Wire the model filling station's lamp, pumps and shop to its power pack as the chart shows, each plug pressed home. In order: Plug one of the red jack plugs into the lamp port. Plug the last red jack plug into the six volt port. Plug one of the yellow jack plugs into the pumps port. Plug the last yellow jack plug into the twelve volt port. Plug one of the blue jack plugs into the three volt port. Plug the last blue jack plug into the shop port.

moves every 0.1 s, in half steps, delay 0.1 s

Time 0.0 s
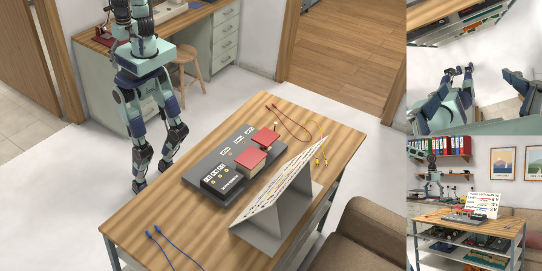C541 R420714616500600501432500427138e420621701

hold
B502502500
B507506501
B513511503
B520517504
B526522505
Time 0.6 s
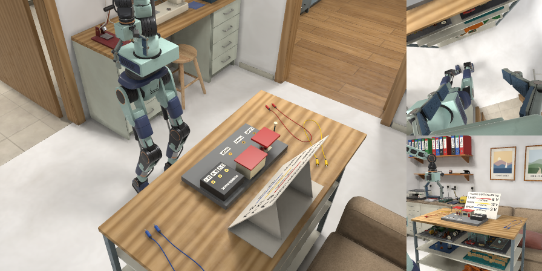C541 R426714616500600501432501426138e423621701

B531527507
B534530508
B538533508
B540536508
B541537508
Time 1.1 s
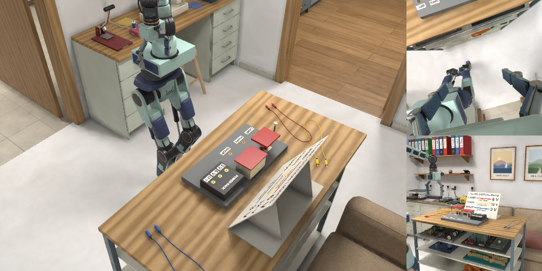C541 R452714615500600501434501424138e446621700

B541536508
B540534508
B538533508
B534530508
B531527507
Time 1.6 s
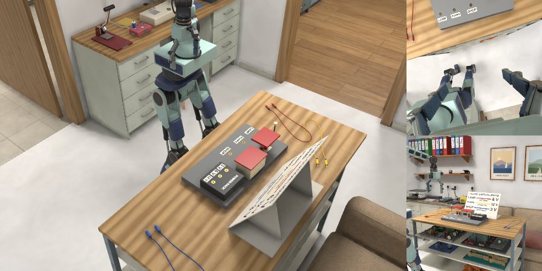C541 R484714616500600501437500422138e475621700

B526522505
B520517504
B513512503
B507507502
hold
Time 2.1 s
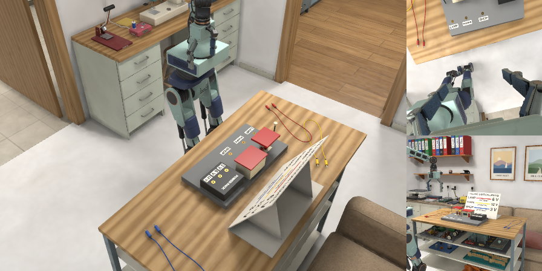C541 R501714616500600501438500421138e493621701

hold
hold
hold
hold
R513510501503502503487
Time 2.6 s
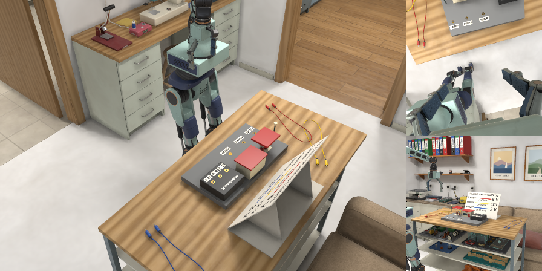C541 R501714616500600501438500421138e493621701

R530522507506506507464
R558540513508510510500
R583556520511512514460
R598570522513514515463
R607578520512514512460
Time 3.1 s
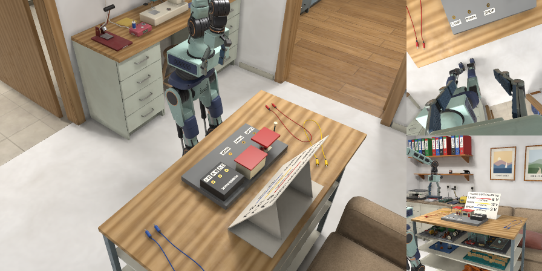C541 R515724620491599509432500427098e497621694

R605576519511514509472
R606578522513514510466
R607576520513514510500
R610578519513514510472
R610580519514516508500
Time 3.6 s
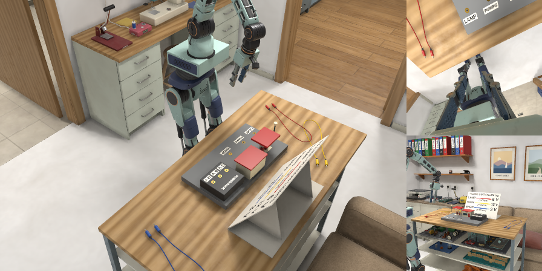C541 R544746625481596522423500437039e516626673

R610582519514516508490
R609582521514516508500
R606580522513514506500
R601578519513514506500
R598580516515516507500
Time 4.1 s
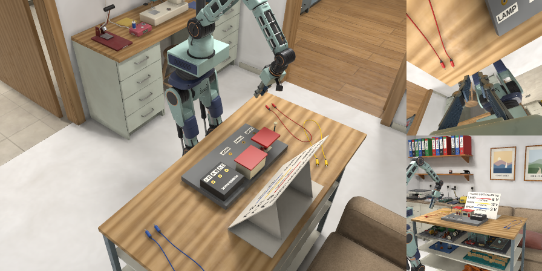C541 R574768631476589538415499448024e541645654

R582572513515516505500
R563560511514514504500
R539540507510510502500
R521524503506508501500
R507510499
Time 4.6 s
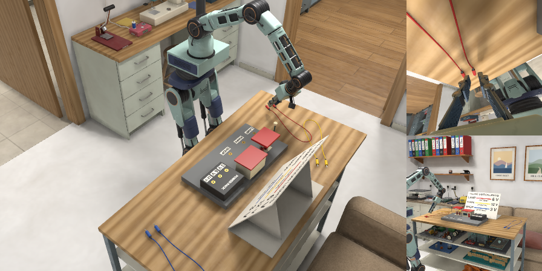C541 R591784634476582552409499458024e557669644

hold
hold
hold
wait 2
R498498499
hold
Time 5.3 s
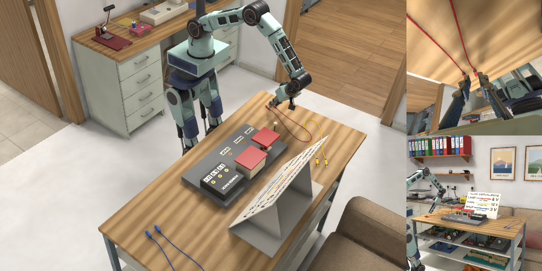C541 R591785634477582552409500459024e557670643

hold
hold
R497508507507500503500
R490516517515500507500
R487526525520502509500
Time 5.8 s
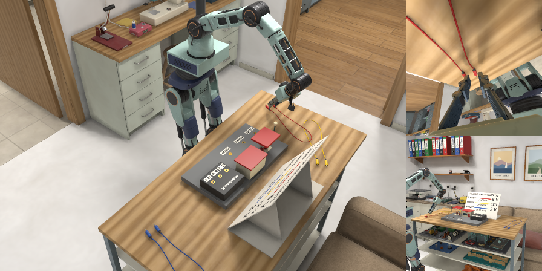C541 R591785635476580555409500459024e557671642

R486530527523502508500
R489532519515500505500
R493528510505500502500
R498520505
R497514501
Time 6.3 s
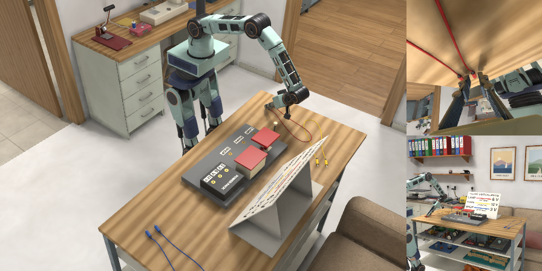C541 R588793640472571565408500460024e559682637

R498510499
hold
hold
R501500498500500500490
R501500498500500500490
R500500500500500500477
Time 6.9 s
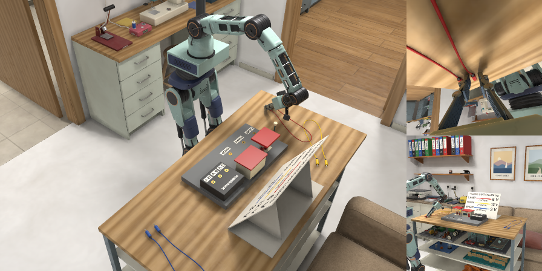C541 R588795640472571565408501460024e559683637

hold
hold
hold
R500496500
R498490499
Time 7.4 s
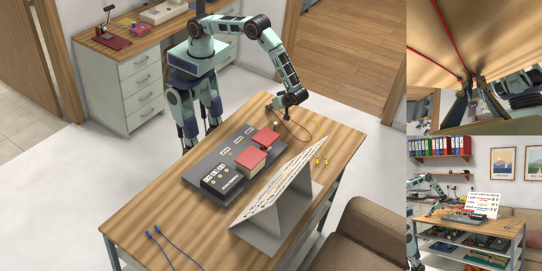C541 R588795640472571565408501460011e559683637

R497478501498500499500
R498462505493500497500
R496458509489500495500
R494464508487500494500
R496478505493500497500
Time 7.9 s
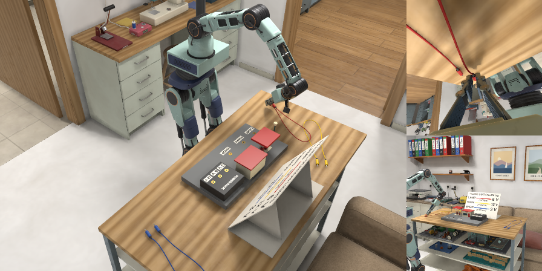C541 R587787641475575561408501460011e557674640

hold
R500498500
hold
hold
R499496497493496497500
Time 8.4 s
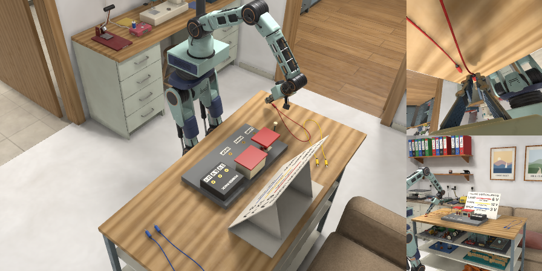C541 R586784641475577559408501460011e556669642

R496488494485490493500
R491478485478482490500
R486474474471476487500
R478476461467472481500
R469478451466470478500
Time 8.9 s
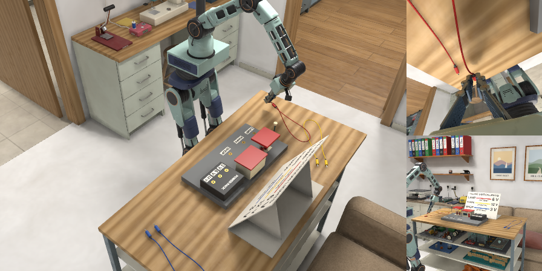C541 R584780637476589540415500447011e553658649

R465482442465470475500
R462486439468470474500
R460490438469470471500
R461494441472470470500
R464494440473470468500
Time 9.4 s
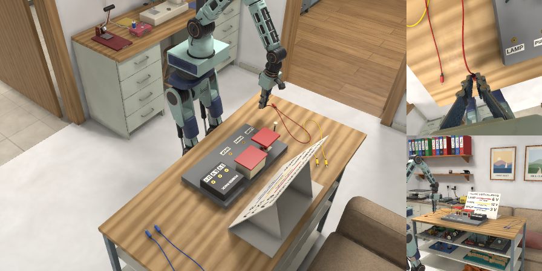C541 R574776621494600506434500425011e539641658

R466494439475470467500
R469496447481474469500
R471500452483478470500e421494466
R472500455484478473500e412502458
R474500460487480475500e400512448
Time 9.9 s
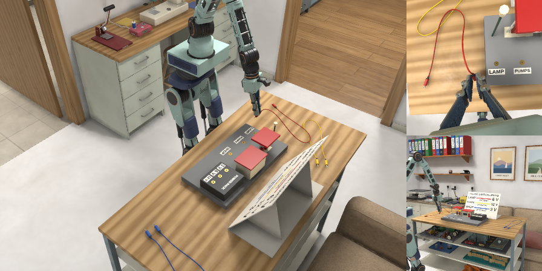C541 R565775607523596487454499411011e518634654

R479500464491482476500e389522445
R483500466493482477500
R484502462492480474500
R485504456491478467500
R485508451490478465500
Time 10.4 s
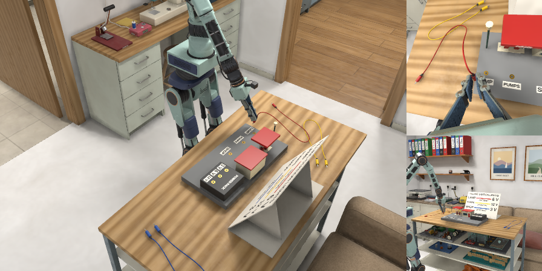C541 R560775597546587486471499404011e489642641

R488510457492478464500
R496512470495480467500
R499510482495486476500
R501508492498492486500
hold
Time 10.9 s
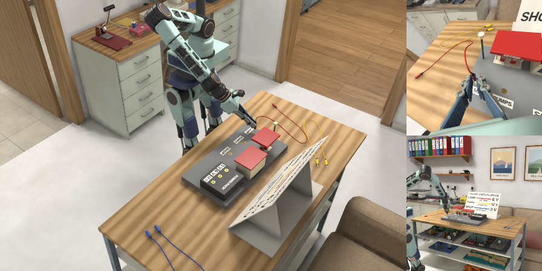C541 R558777589570571491488499401011e453669631

hold
R500502500
hold
hold
R498506499
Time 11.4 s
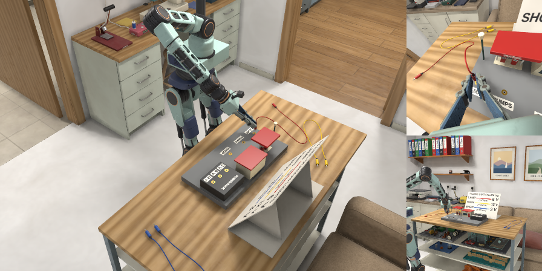C541 R558778589571570491489499401011e452672631

R496510498
R497510497
R497510497
R498514499
R498516499
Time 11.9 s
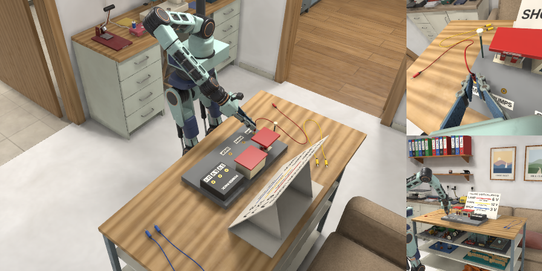C541 R558780588571570492489499401011e451674630

R500514500
R500512500
hold
hold
hold
R500510500
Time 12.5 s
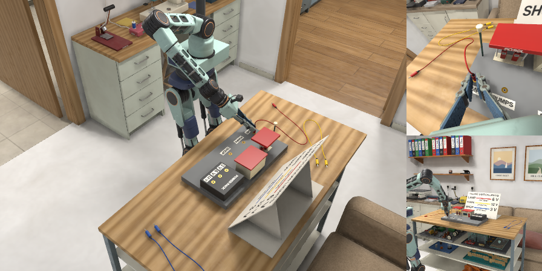C541 R558783588571570491489499401011e451677629

R500516500
R500520500
R500522500
hold
R500516500501500503500
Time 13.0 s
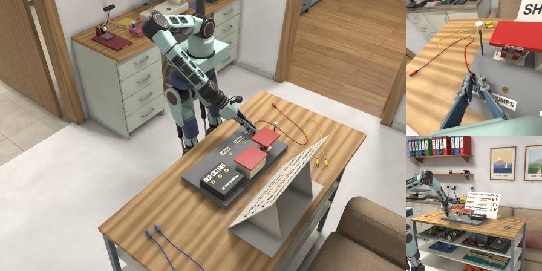C541 R558784588572569491489499401012e450679628

R500512500
R500508500
R498504499
R498500499
hold
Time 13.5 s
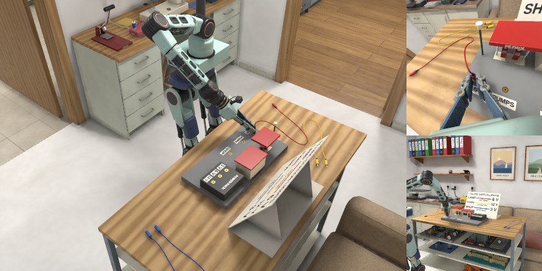C541 R558784588572569491489499401011e450679628

hold
R498500499499500502514
R498500499499500502510
hold
hold
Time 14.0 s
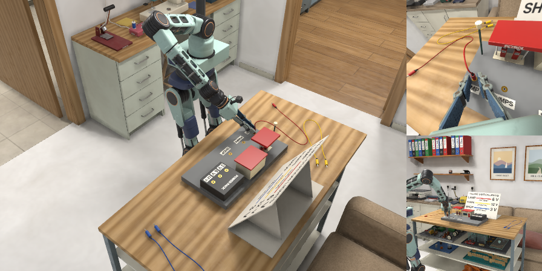C541 R557785588571570491489499401021e451678628

R499496502501502503500
R493490506501506507500
R493478515504512515500
R497468525506520527500
R506466536507524534505
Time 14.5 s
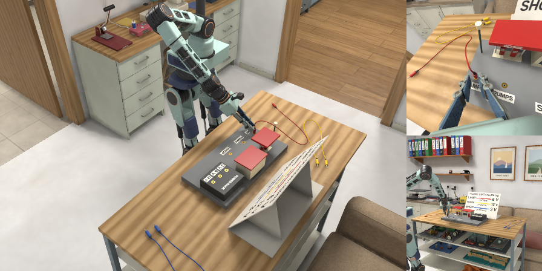C541 R556781590564576488482500402021e455669630

R515472544509526533500
R521476547512526532500
R525482542513522530500e659422565
R531488538512520527500e641450562
R531494538511520525500e627468560
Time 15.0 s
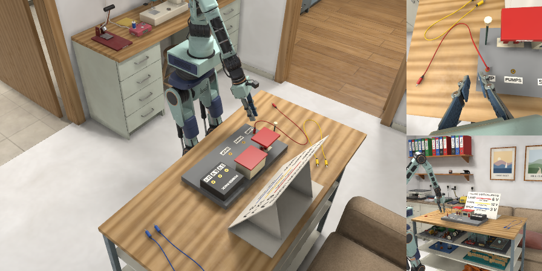C541 R561775601537592485461501408026e495639643

R536498542513522525500e614482554
R542502548515524529500e605496545
R545504547517524530500e594508534
R554508555521526531500e593522522
R564510562525530533500
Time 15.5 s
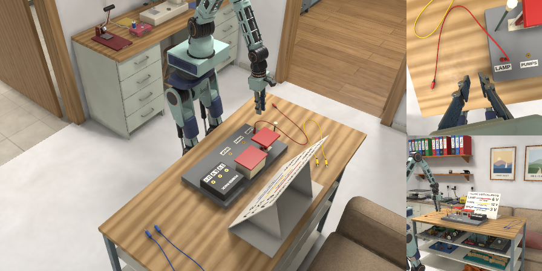C541 R571775612513599492443501418026e524635656

R571516565528532535500
R572520563532532532500
R568522559535530529500
R567522556536530527500
R556522547537530525500
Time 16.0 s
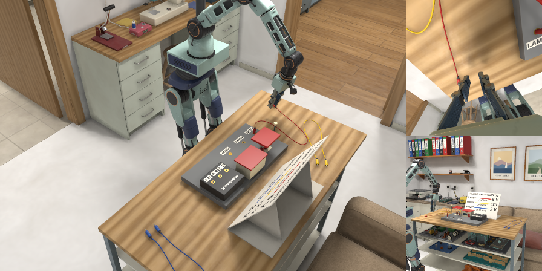C541 R591780630482595524420500440026e548651653

R541522536537528521500
R525516522529522513500
R514512513520516509500
R506504505510510502500
R502502501504504500500
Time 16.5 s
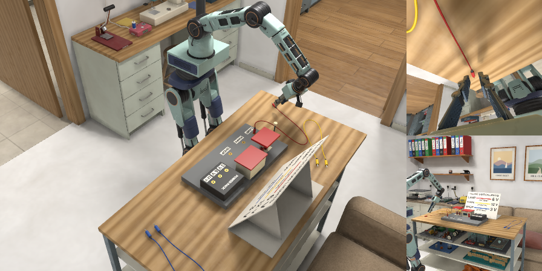C541 R599784637476582551410500457026e559672643

hold
hold
R500510511505500502500
R496520523513502506500
R490532531520502509500
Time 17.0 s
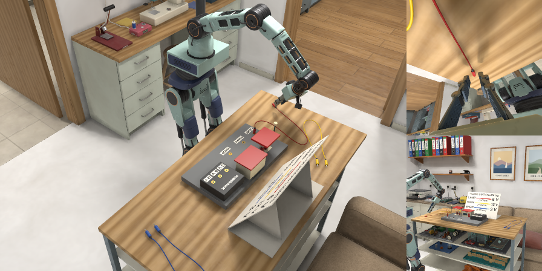C541 R599786638475580555409501458026e559674642

R488536532522502510500
R491536525515502507500
R496530514
R499522506502500501500
R501514503
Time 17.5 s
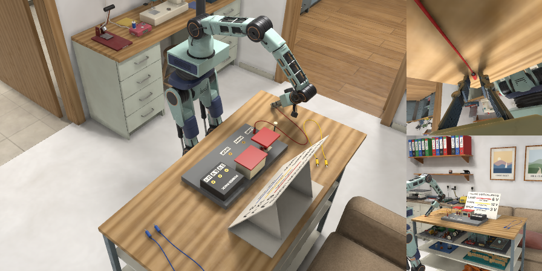C541 R597794645472571565409501460026e562686638

R502510501
R502510501498500499490
R502510501498500499490
R502510501498500499490
R500510500498500499490
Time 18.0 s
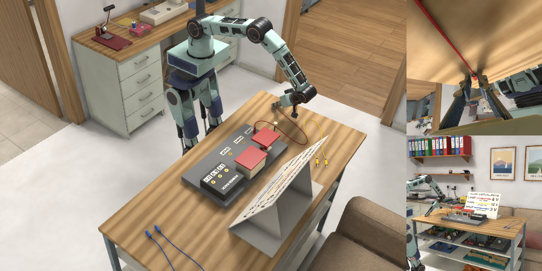C541 R597795645471570565409501459018e562688638

R498510499498500499491
R498508499500500500494
R498508499500500500494
R498508499498500499494
R500504500
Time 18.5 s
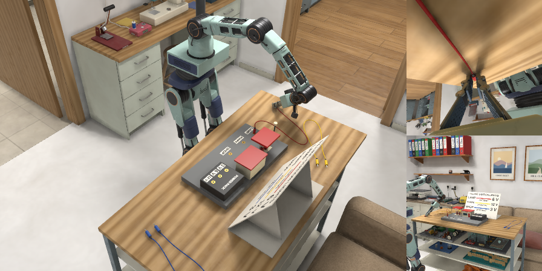C541 R597795645472570565409501459011e562688638

R500496500
R499482502496500498500
R497464507493500497500
R494456508489500495500
R494462508487500494500
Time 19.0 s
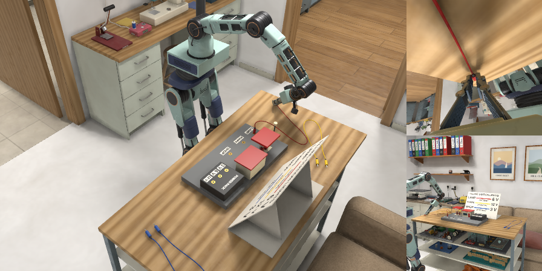C541 R597790646473574562409501459011e561682640

R498474505491500496500
hold
R500498500
hold
hold
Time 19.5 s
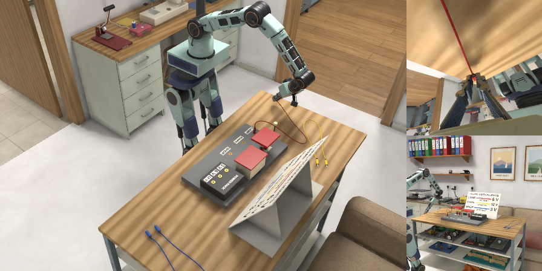C541 R596785647475577558409501459011e559672643

hold
hold
R502502501
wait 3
R493490490494500499500
R486480478486498496500
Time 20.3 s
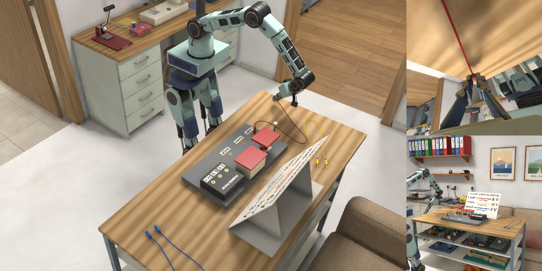C541 R597785647475577558409501459011e559672643

R472468459480496491500
R458462437474494488500
R445464418472494489500
R436466403472494489500
R433468400474494488500
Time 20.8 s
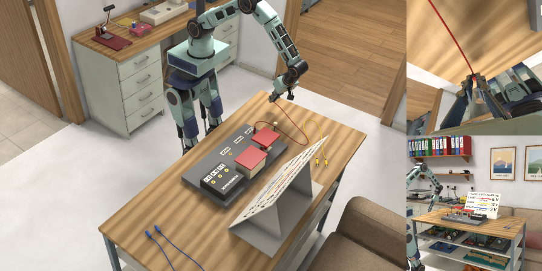C541 R588777633480589541410500456011e550657648

R432470399474494488500
R432472403476494489500
R435474407476494489500
R433472401474494488500
R432468397475494487500
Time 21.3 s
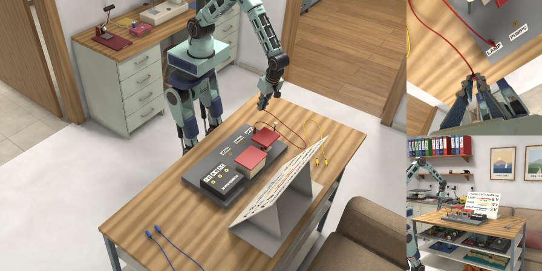C541 R569769607489598518413499451011e536645649

R432470399475494487500
R428474402475494487500
R429478404475494487500
R428478402475494487500
R430482402476494485500
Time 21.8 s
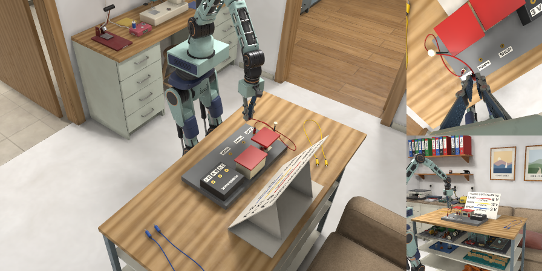C541 R550762579502600495415499447011e521639648

R435484407474494484500
R434488404472494483500
R434494402475494482500
R436502399473494481500
R441510398473494481500
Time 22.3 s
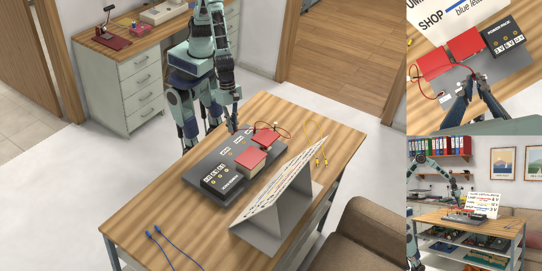C541 R531758553517595473419498442011e504640642

R443514397472494479500
R451520399472494479500
R462528404474492480500
R474532411476492480500
R491532432478496481500
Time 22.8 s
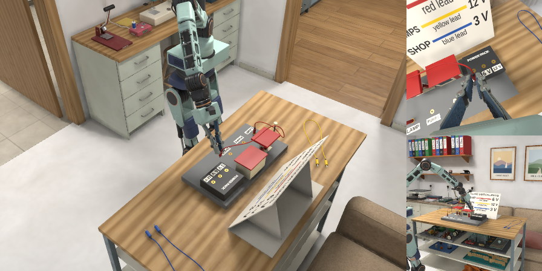C541 R516762526535582454422498437011e479655629

R504530453482496485500
R509522471489498491500
R509518484494498493500
R507508494
hold
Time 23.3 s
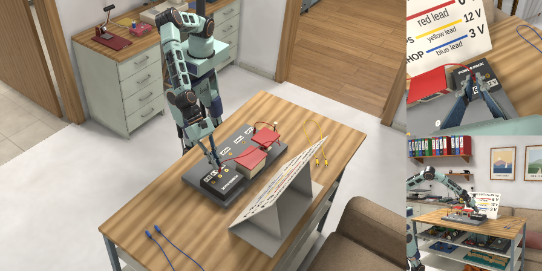C541 R516769513545571445424498435011e464672623

R502500501
hold
hold
hold
R501504498
R501508498
